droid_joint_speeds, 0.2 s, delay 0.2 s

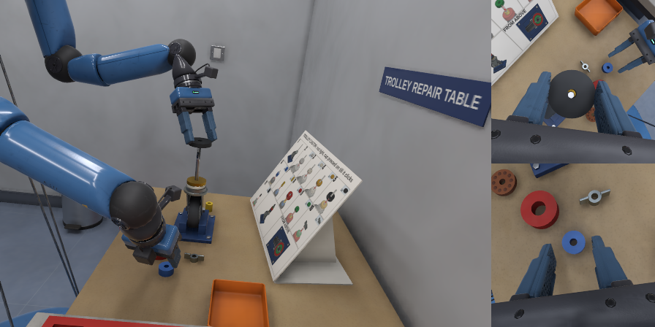R joints 20 0 69 37 -70 81, 434 -208 54, 24 52 -82, 91 -42 0, 46. L joints -19 8 100 24 -83 137, 514 -34 275, 24 -52 -82, -91 -42 0, 54. Torso joints 845. Base. Camera 420 -837 499, 24 91 -33, 97 -22 12

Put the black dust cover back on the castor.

[-0.08, 0.06, -0.20, 0.03, 0.15, -0.02, 0.51, 0.02, -0.02, -0.01, 0.01, 0.03, -0.03, 0.53, 0.000, 0.000, 0.000, 0.00]
